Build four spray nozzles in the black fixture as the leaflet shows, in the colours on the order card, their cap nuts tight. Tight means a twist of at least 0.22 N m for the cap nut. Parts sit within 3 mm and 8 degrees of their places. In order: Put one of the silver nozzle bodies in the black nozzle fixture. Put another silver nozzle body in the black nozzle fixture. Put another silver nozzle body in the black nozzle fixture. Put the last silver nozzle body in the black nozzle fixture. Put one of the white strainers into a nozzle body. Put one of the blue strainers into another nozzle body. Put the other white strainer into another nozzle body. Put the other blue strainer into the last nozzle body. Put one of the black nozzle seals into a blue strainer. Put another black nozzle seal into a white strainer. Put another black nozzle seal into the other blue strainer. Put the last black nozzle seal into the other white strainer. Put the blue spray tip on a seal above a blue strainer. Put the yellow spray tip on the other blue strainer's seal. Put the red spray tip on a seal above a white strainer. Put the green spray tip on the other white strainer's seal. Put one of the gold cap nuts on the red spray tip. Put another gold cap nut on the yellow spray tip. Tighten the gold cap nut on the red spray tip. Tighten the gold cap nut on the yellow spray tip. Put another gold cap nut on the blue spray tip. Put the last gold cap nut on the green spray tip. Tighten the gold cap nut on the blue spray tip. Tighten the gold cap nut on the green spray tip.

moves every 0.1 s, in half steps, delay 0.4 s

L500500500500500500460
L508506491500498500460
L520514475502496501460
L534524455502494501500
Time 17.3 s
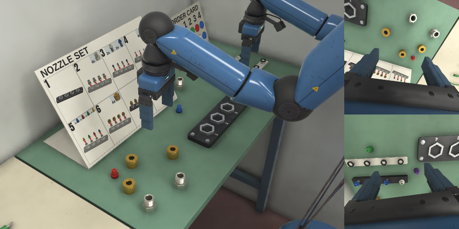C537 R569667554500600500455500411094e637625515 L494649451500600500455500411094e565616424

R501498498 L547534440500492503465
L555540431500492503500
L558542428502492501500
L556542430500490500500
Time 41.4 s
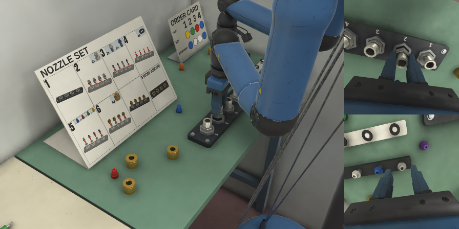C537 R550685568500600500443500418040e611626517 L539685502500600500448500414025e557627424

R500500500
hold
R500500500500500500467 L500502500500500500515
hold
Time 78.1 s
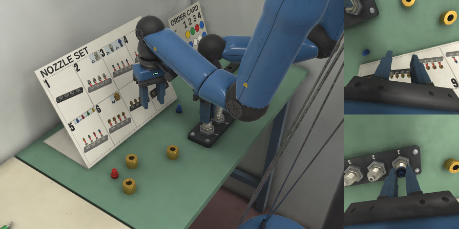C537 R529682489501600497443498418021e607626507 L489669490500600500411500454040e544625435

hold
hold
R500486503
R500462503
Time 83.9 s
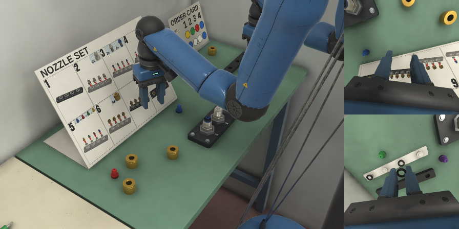C537 R573675562501600501424501436020e626626502 L489669490500600500411500454040e544625435

R453502411
R452502412
R453502414
R456504416
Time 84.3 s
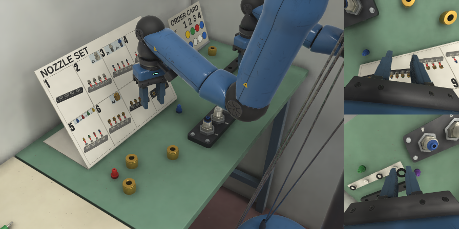C537 R563676543501600501424501436020e631626503 L489669490500600500411500454040e544625435

R465502434
R474502453
R487502475
R497500492
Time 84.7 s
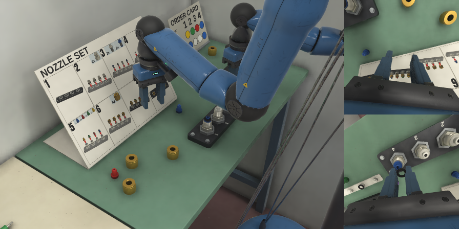C537 R553676524500600501424501435020e629626507 L489669490500600500411500454040e544625435

hold
hold
R500508500
R500516500
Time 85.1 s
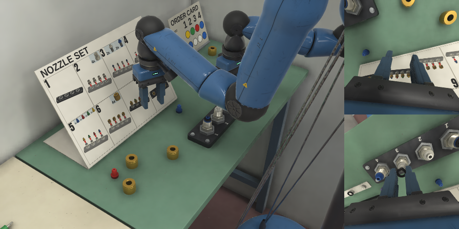C537 R548677516500600500424500435020e627627508 L489669490500600500411500454040e544625435

R500518500
R500518500
R500516500
R501514498
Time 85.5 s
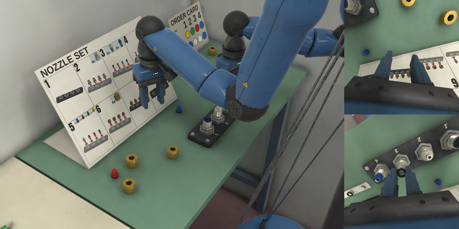C537 R548678516500600500424500435020e627627508 L489669490500600500411500454040e544625435

R503512500
hold
hold
R500500500500500500500
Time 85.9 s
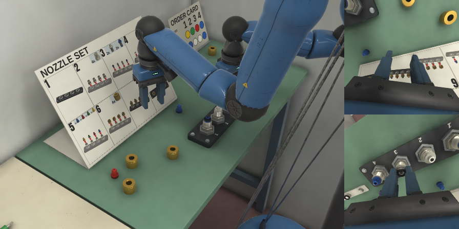C537 R548681516500600500424500435020e627626508 L489669490500600500411500454040e544625435

hold
hold
hold
hold
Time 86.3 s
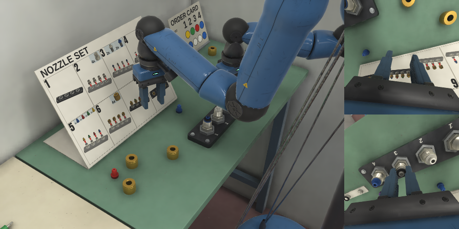C537 R548682515500600500424500435020e628627508 L489669490500600500411500454040e544625435

hold
hold
hold
R500500500500500500520
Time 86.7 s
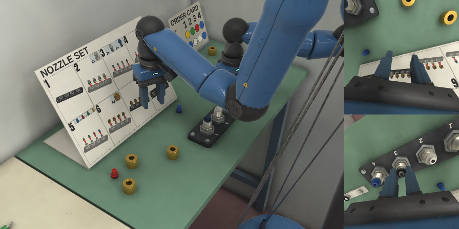C537 R548682515500600500424500435020e628627508 L489669490500600500411500454040e544625435

hold
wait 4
R500494500
R502476501
R505460507
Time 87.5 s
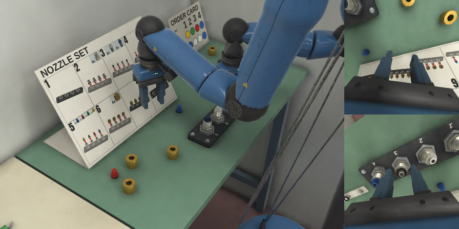C537 R548682515500600500424500435040e628627508 L489669490500600500411500454040e544625435

R517456529501508498500
R530462553501516498500
R540486573500520500500
R546508583500524500500
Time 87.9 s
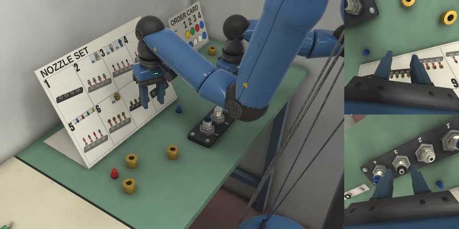C537 R548677516500600500424499435040e628627508 L489669490500600500411500454040e544625435

R549518586501526498500
R548518588501524498500
R548518588501524498500
R549518586501526498500
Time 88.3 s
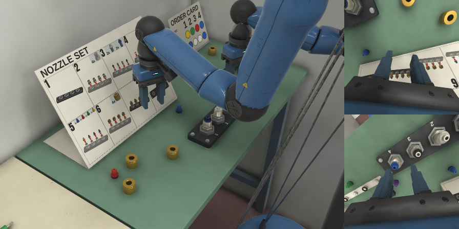C537 R557673531500600499415499448040e631626505 L489669490500600500411500454040e544625435

R549518586503526500500
R550518589503526500500
R550518589501524498500
R550518589501524498500
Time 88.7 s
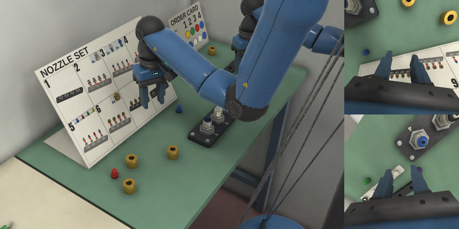C537 R567677550500600499406500465040e629626501 L489669490500600500411500454040e544625435

R547518589503526500500
R548516588501526498500
R548516588501524498500
R545516582501522498500
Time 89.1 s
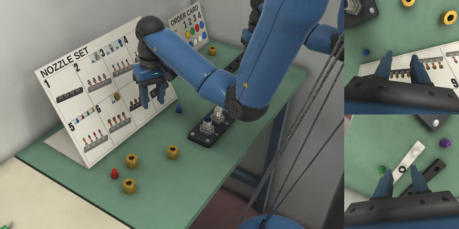C537 R578681569500600499401500483040e623627504 L489669490500600500411500454040e544625435

R537512564501518498500
R525508544501514498500
R513504522
hold
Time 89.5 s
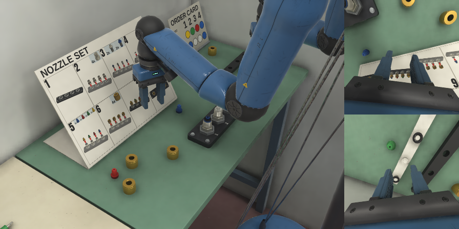C537 R588685588500600499400500502040e618627514 L489669490500600500411500454040e544625435

hold
hold
hold
R500502500
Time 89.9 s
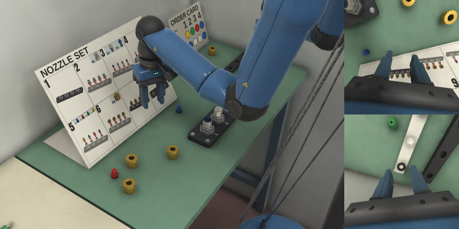C537 R592686594500600499400500508040e616626518 L489669490500600500411500454040e544625435

R500514500
R500526500
R500530500
R500528500502500501500
R500516500
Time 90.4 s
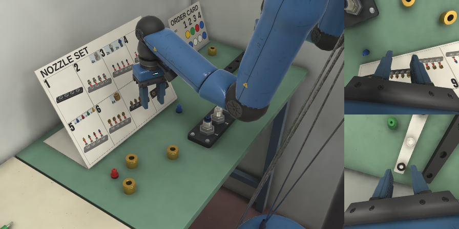C537 R592687594501600500400501508040e616626518 L489669490500600500411500454040e544625435

hold
hold
R500500500500500500476
hold
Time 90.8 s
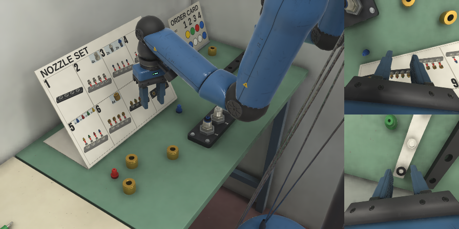C537 R592693594500600500400500508040e616626518 L489669490500600500411500454040e544625435

hold
hold
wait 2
R500496497
R498474496
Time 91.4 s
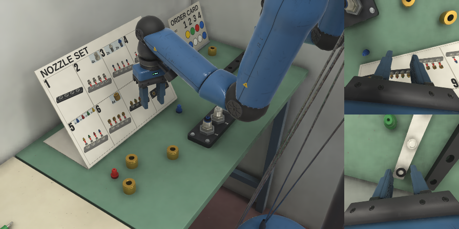C537 R592693594500600500400500508026e616626518 L489669490500600500411500454040e544625435

R497450492500498500500
R486432474500490500500
R474428451498482499500
R463446430498476499500
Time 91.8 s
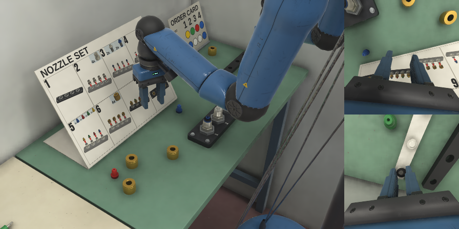C537 R592692594500600500400500508020e617626518 L489669490500600500411500454040e544625435

R453472414499470502500
R448490404499468502500
R448500401499466502500
R448504401499466502500
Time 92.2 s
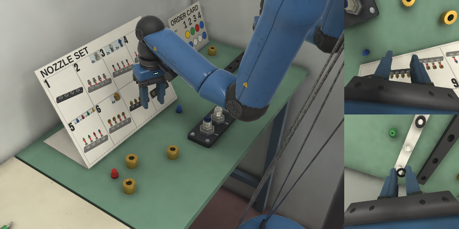C537 R588678586500600501400500499020e619627511 L489669490500600500411500454040e544625435

R447504403499466502500
R447502403499466502500
R448504401497466500500
R448504401497466500500
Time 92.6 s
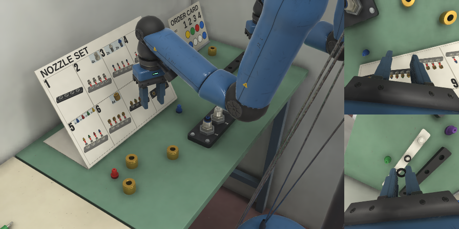C537 R577676565500600501403500474020e626626501 L489669490500600500411500454040e544625435

R449502407499466502500
R458502423499472502500
R471502445499482502500
R484502473499490502500
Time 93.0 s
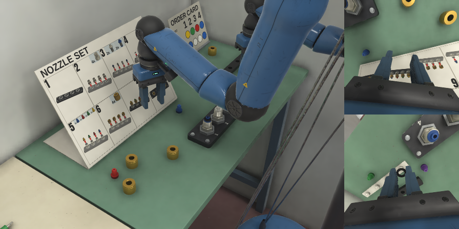C537 R565676544501600501413501451020e633626502 L489669490500600500411500454040e544625435

hold
R498500499
hold
hold
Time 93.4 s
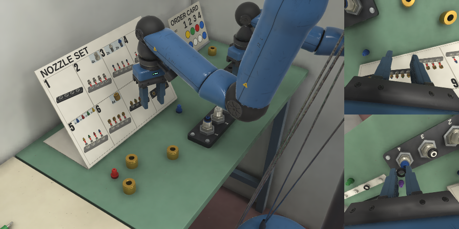C537 R558676529500600501423500436020e633626505 L489669490500600500411500454040e544625435

hold
R501508498
R501516498498500499500
R502518501
R500516500
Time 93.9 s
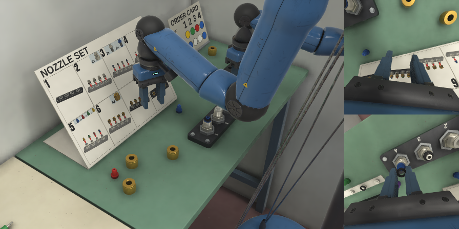C537 R557677529500600500424500435020e633626505 L489669490500600500411500454040e544625435

R500516500
R500514500
R500508500
hold
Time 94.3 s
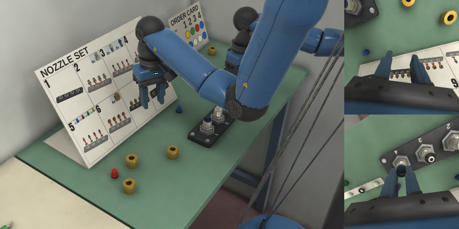C537 R557680529500600500424500435020e633626505 L489669490500600500411500454040e544625435

hold
R500500500500500500520
hold
hold
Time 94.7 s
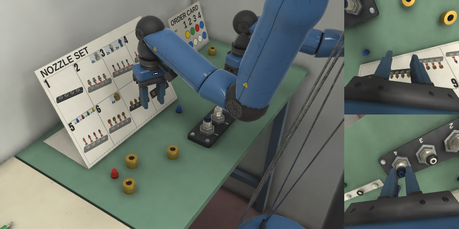C537 R557682529500600500424500435020e633626505 L489669490500600500411500454040e544625435

hold
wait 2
R500488500
R500466500
R508456515
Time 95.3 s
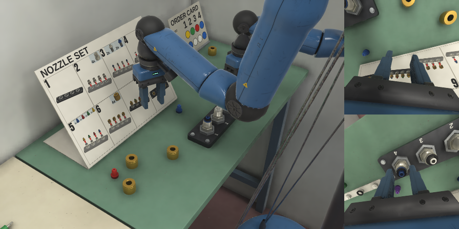C537 R557682529500600500424500435040e633626505 L489669490500600500411500454040e544625435

R520462541
R528484565
R533512580
R538530587
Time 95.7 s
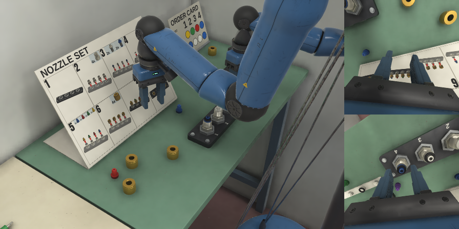C537 R558676530500600500424500435040e633626505 L489669490500600500411500454040e544625435

R540536588
R538534587
R537534586
R533530574
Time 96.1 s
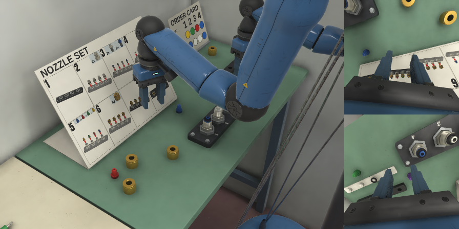C537 R565677547500600499424499435040e630626502 L489669490500600500411500454040e544625435

R525522557
R515514534
hold
R502500501
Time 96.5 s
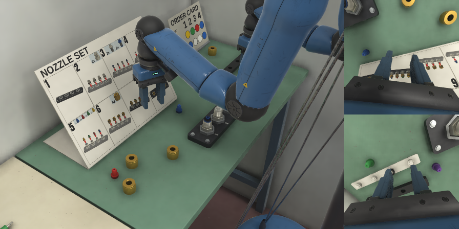C537 R573684565500600499424499435040e624627504 L489669490500600500411500454040e544625435

hold
hold
R500514500
R500528500
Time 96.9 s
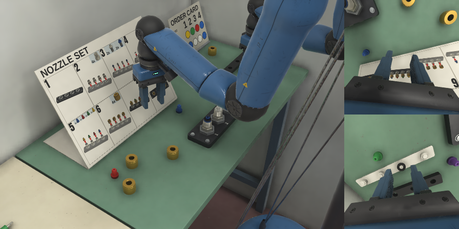C537 R575686569500600500424500435040e622627505 L489669490500600500411500454040e544625435

R500532500
R500528500
R500516500
hold
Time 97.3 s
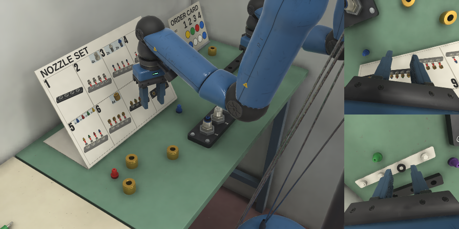C537 R575689569500600500424500435040e622627505 L489669490500600500411500454040e544625435

hold
R501500498500500500476
hold
hold
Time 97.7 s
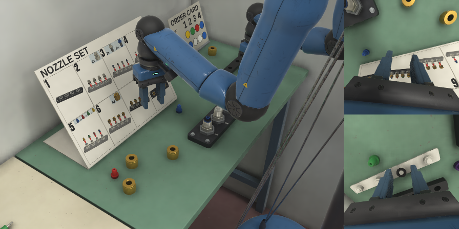C537 R575693569500600500424500435040e622627506 L489669490500600500411500454040e544625435

hold
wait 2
R500496500
R498478499
R497456495500498500500
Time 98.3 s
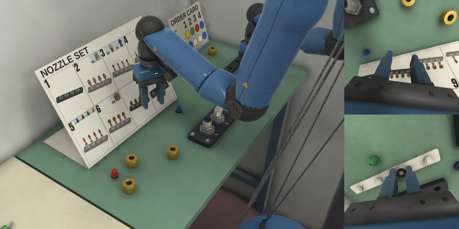C537 R575693569500600500424500435020e622627506 L489669490500600500411500454040e544625435

R489436479500494500500
R481430462500488500500
R469444441500480500500
R460464425500474500500
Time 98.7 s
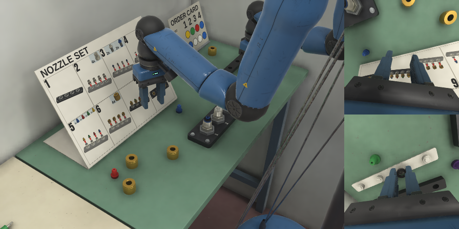C537 R574688569500600500424500435020e623627505 L489669490500600500411500454040e544625435

R455484415498472499500
R453496414497470500500
R452502412499470502500
R452504412499470502500
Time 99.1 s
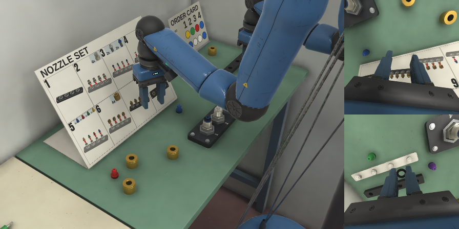C537 R568676556500600501434501425020e627626503 L489669490500600500411500454040e544625435

R453504411497470500500
R452504410497470500500
R452502410499470502500
R450502411499470502500
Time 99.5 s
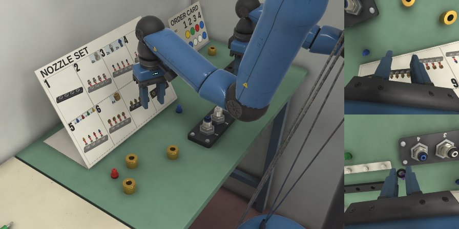C537 R558676537501600501453501412020e630626505 L489669490500600500411500454040e544625435

R452502412497472500500
R454502417497472500500
R463502433498478499500
R474502453500484500500
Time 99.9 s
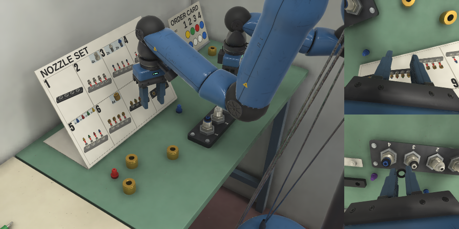C537 R546676515500600501477501403020e626627509 L489669490500600500411500454040e544625435

R487500475499492502500
R497500492
hold
hold
